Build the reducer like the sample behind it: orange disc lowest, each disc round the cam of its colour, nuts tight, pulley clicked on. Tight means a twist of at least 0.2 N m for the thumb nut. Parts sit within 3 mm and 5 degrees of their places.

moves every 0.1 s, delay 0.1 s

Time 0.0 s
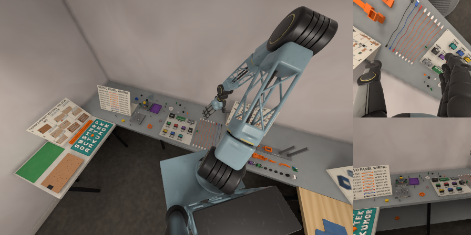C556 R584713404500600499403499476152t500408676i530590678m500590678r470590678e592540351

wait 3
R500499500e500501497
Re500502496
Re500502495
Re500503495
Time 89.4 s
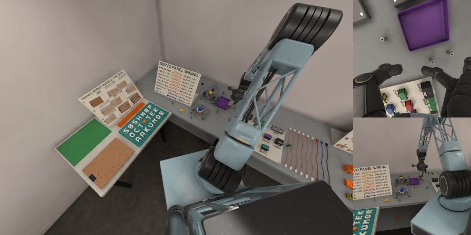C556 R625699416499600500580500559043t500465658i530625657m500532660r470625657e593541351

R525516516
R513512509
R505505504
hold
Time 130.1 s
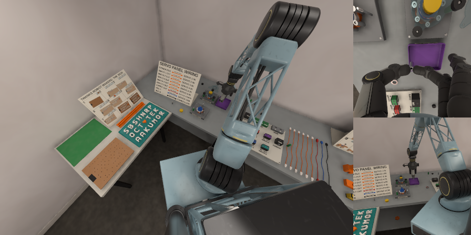C556 R597693426501600501562499579004t500484659i530597675m500512661r470596676e575534352

R442492486499496501500
R442493487499497501500
R442494486499497501500
R442497486499496500500
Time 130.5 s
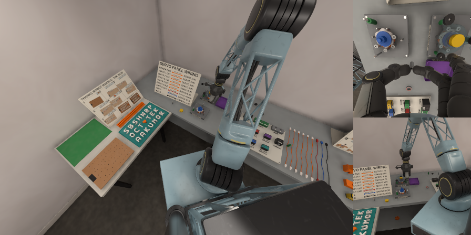C556 R571689420500600500558500582004t500484659i530595676m500512661r470595677e562527349

R444500487500496500500
R448504488500497501500
R462511490500498501500
R476517494
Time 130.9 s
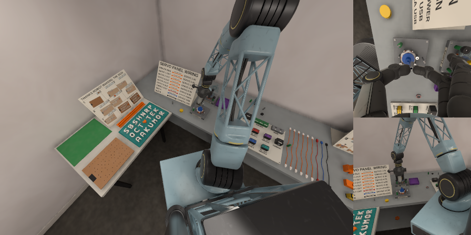C556 R548690415500600500553499585004t500484659i530595676m500512661r470595677e550525349

R489520497499499500500
R497519500
R500512500500500501500
hold
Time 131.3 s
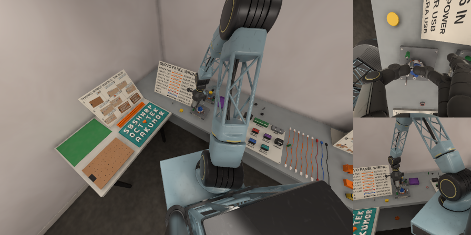C556 R544698413501600499552500585004t500484659i530595676m500512660r470595677e548529354

hold
hold
hold
hold
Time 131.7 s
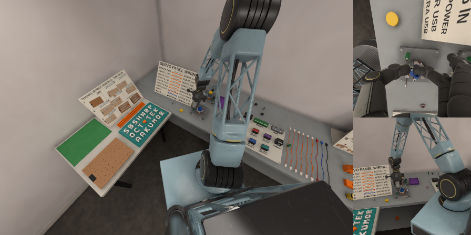C556 R544699413500600500553500585004t500484659i530595676m500512660r470595677e549529354

R501502499
R502504499
R503505499
R502505498
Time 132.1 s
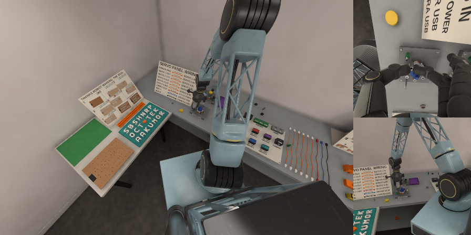C556 R544700413500600500553500585004t500484659i530595676m500512660r470595677e549530355

R501505499
R500504500
hold
hold
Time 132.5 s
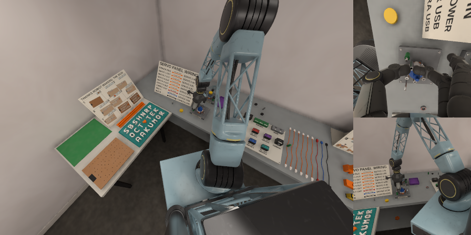C556 R544702413500600500553500585004t500484659i530595676m500512660r470595677e549531356

hold
R500505501
R500510501
R500512500e502508508
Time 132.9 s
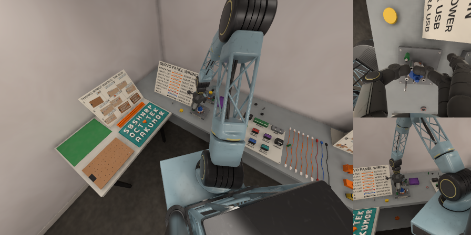C556 R544704413500600500553500585004t500484659i530595676m500512661r470595677e549532357

R500511500e502507507
R500507500e501504504
hold
hold
